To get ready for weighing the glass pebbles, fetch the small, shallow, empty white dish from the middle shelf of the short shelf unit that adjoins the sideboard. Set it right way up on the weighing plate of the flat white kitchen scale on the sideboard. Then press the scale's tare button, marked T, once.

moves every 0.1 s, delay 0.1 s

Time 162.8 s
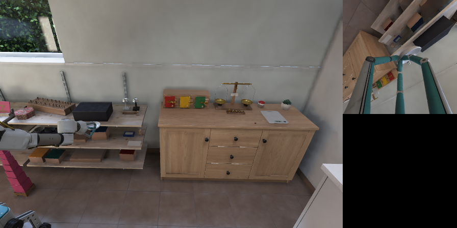C529 R371678518510560580471425560000t500492698i504502699m497503699e339594383

R499496499500500500500
R498496499
hold
R498497498
hold
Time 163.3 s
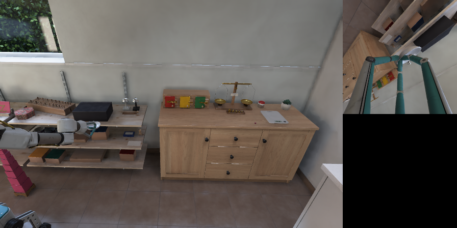C529 R371677519511560579471426560000t500492698i504502699m497503699e340593384

B501498500
B502495500
B503492500
B504490500
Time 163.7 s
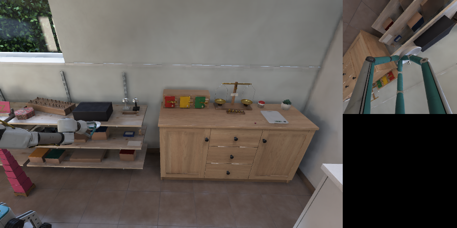C529 R372677519511560579471426560000t500492698i504502699m497503699e340593384

B505487500
B506483500
B507480500
B508478500
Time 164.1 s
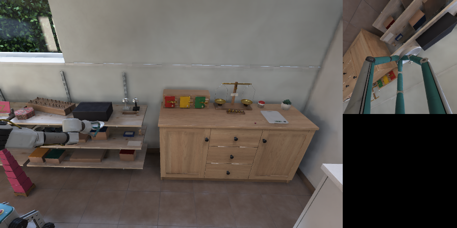C529 R379677519511560579471426560000t500492698i504502699m497503699e346593384

B509476500
B511473500
B512470500
B512467500
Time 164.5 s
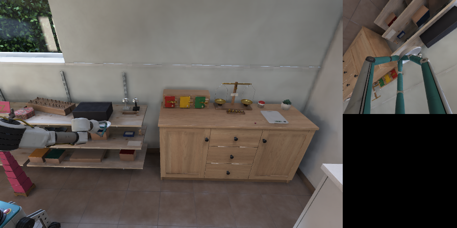C529 R391677521511560579471426560000t500492698i504502699m497503699e357593386

B513464500
B515462500
B516459500
B516457500
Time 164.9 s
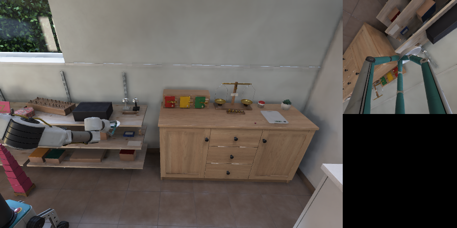C529 R408677523511560579471426560000t500492698i504502699m497503699e374593388

B517455500
B518453500
B519451500
B519449500
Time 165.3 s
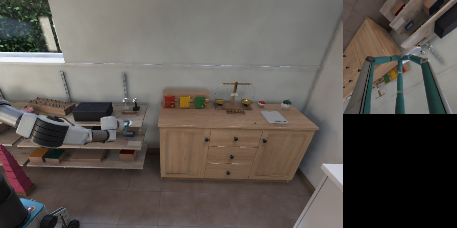C529 R432677526511560579471426560000t500492698i504502699m497503699e400593391

B520447500
B521445500
B522443500
B522441500
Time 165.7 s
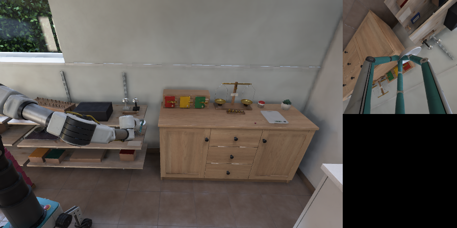C529 R457677529511560579471426560000t500492698i504502699m497503699e425593394

B523440500
B523439500
B524438500
B524437500
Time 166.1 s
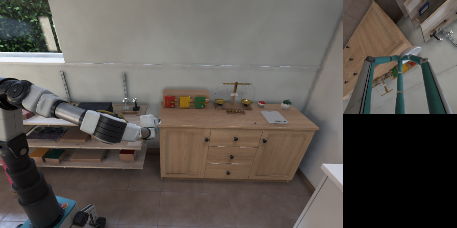C529 R485677533511560579471426560000t500492698i504502699m497503699e453593398

B525436500
B525434500
B525434500
B525433500
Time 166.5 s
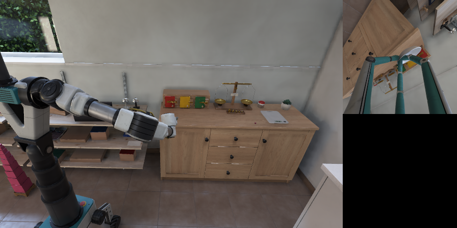C529 R511677537511560579471426560000t500492698i504502699m497503699e476593401

B525433500
B526433500
B526433500
B526432500
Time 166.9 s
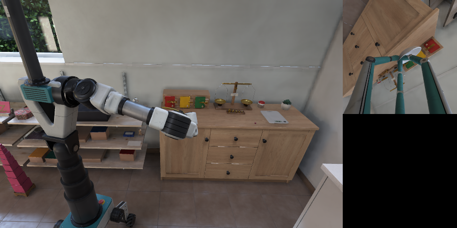C529 R542677540511560579471425560000t500492698i504502699m497503699e506593405

B526432500
B526433500
B525433500
B525433500
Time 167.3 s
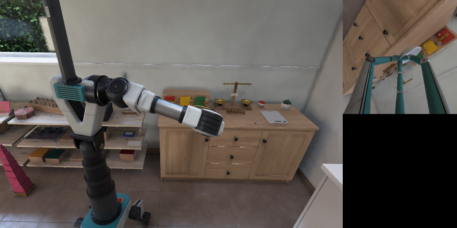C529 R577678545511560579471426560000t500492698i504502699m497503699e545593410

B525434500
B525435500
B525436500
B524436500
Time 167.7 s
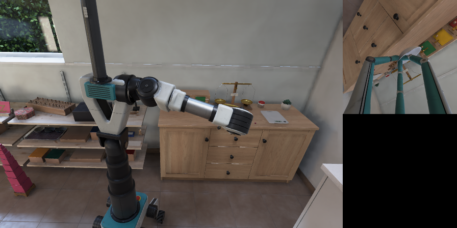C529 R604677548511560579471426560000t500492698i504502699m497503699e568593413

B524437500
B523439500
B523441500
B522442500
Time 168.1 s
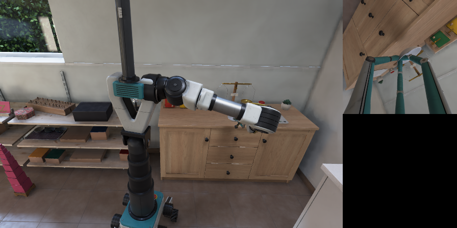C529 R632678552510560579471426560000t500492698i504502699m497503699e597593417

B522443500
B521444500
B520446500
B519449500
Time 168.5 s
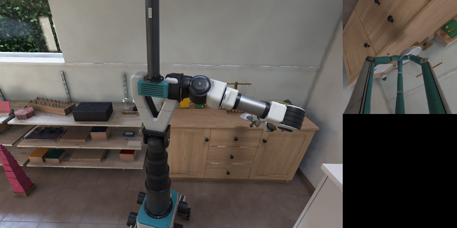C529 R658678556511560579471426560000t500492698i504502699m497503699e624593420

B519451500
B519453500
B518455500
B516457500
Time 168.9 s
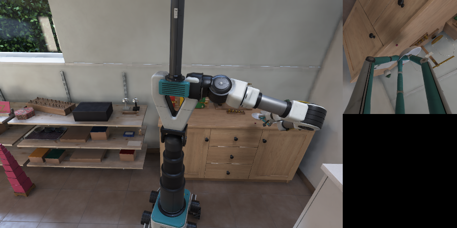C529 R683678559510560579471426560000t500492698i504502699m497503699e652593424

B515459500
B514461500
B514464500
B513467500
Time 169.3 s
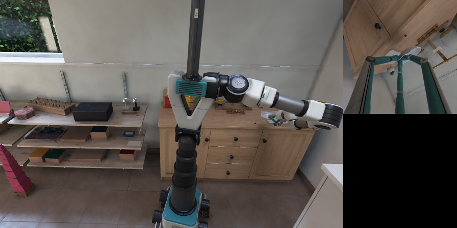C529 R701678561510560579471425560000t500492698i504502699m497503699e670593426

B512470500
B510472500
B509475500
B509478500
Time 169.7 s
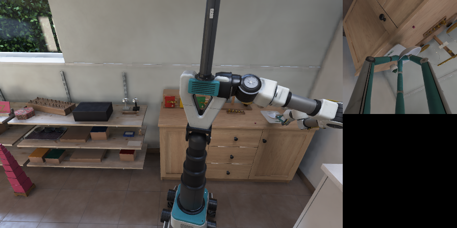C529 R713678563510560579471426560000t500492698i504502699m497503699e680593428

B508481500
B506483500
B505486500
B504489500
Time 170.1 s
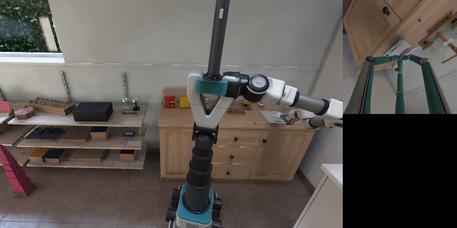C529 R722678564510560579471426560000t500492698i504502699m497503699e689593429

B503492500
B502495500
hold
hold
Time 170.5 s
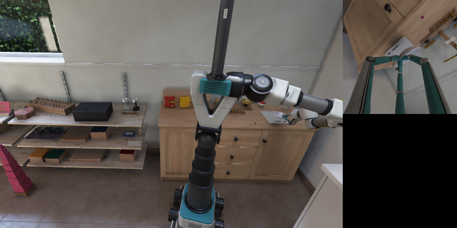C529 R725678564510560579471425560000t500492698i504502699m497503699e693593429

hold
R500500507500501500500
R503504515500502500500
R505506521500503500500
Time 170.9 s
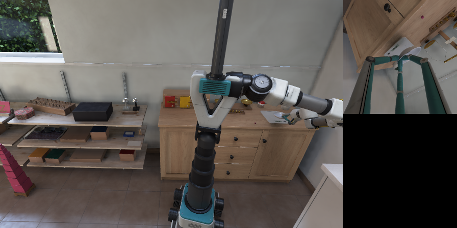C529 R725678566511560579472426560000t500492698i504502699m497503699e694593432

R505506522500503500500
R505505521500503500500
R505505521
R505505521499503500500
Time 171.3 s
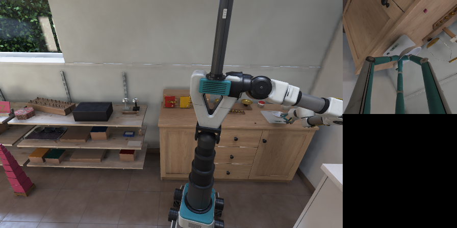C529 R727681573513560579474426561000t500492698i504502699m497503699e695595437

R504506522
R505505522499503500500
R505506523500503500500
R505505524500503500500
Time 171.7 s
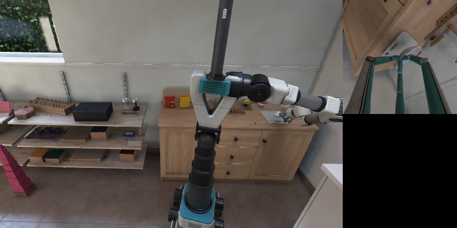C529 R730684581516561578476426563000t500492698i504502699m497503699e697597448

R505507526500503500500
R507508532500504500500
R508511538499504500500
R510513545499505500500
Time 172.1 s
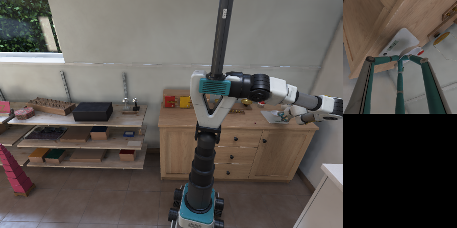C529 R732687589518561577479426564000t500492698i504502699m497503699e697599455

R512514551499506500500
R512515550499506500500
R510515545499506499500
R507515533
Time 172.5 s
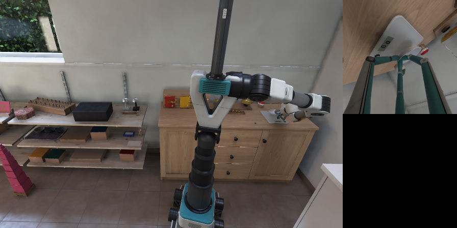C529 R737694605522562575483427566000t500492698i504502699m497503699e694604473

R504515521500503499500
R503514511
R501512506500501500500
R500508503
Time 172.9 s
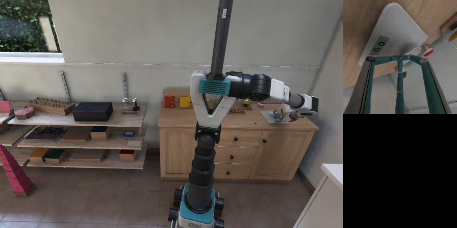C529 R739700613525562574485427567000t500492698i504502699m497503699e689612485

R499504501
R498502500
R498500499
Rt500515495i479488489m520487489
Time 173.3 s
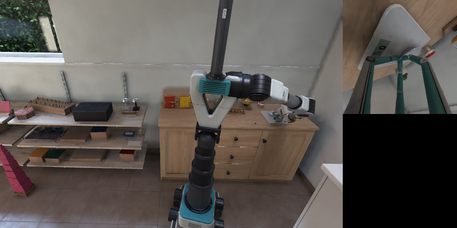C529 R739702614525563574485427567000t500492698i504502699m497503699e688614486

R499496500t500506498i491495495m508494495
Rt500497501i505503499m495502499
Rt500494502i508505501m491504501
R498497500t500494502i507504501
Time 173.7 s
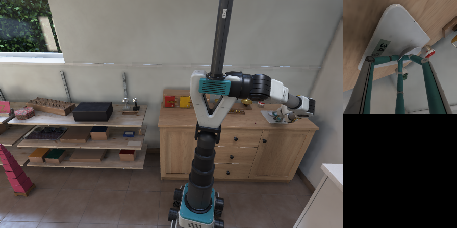C529 R739702614525563574485427567004t500489698i506504698m495505698e688614486

R498497500t500496501i505503501m493502501
Rt500499500m498501500
hold
R498497499t500501500
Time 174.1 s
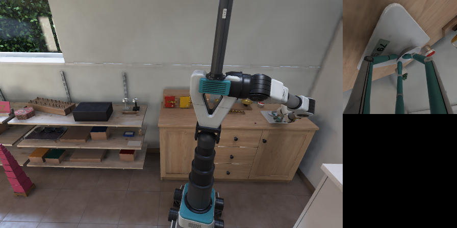C529 R739702614525562574485427567017t500485700i513507700m487507699e688614487

R497494496
R497491493
R496486489
R494483487
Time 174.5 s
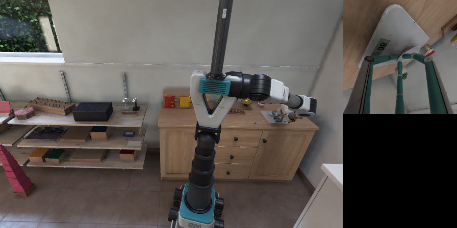C529 R739700613525562574485427567017t500485700i513507700m487508699e689612485

R496482486499499499500
R498483486497496498500t500502500i498499500m502499500
R502487487493492496500t500506498i494496498m506496498
R507490488489489493500t500503500i498499500m502499500
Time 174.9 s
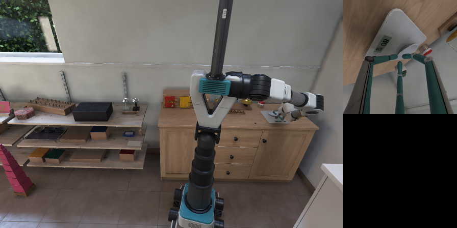C529 R738695608524564573481429568011t500488699i511506699m490506699e693603480

R509492489487486492500t500504499i496498499m504498499e504471518
R512493489486486491500t500508498i490495497m509495497e501474519
R513493489486485491500t500502500i498499500m501499500
R514493489485485490500t500505499i494496498m506496498
